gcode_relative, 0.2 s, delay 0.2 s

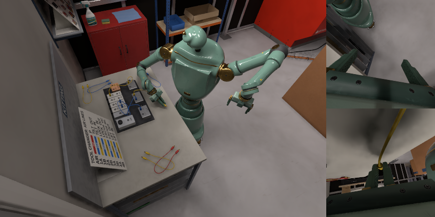R 343 -117 891, 1 75 -66, -100 1 -1, 13. L 284 392 1118, -14 -3 -99, 1 100 -3, 110. Base. Camera 1112 326 2020, -52 -30 -80, -51 86 0

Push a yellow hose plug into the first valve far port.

T1 G91 G1 X7.0 Y-8.8 Z50.3 A-6.8 B2.3 C-0.5 S0.0
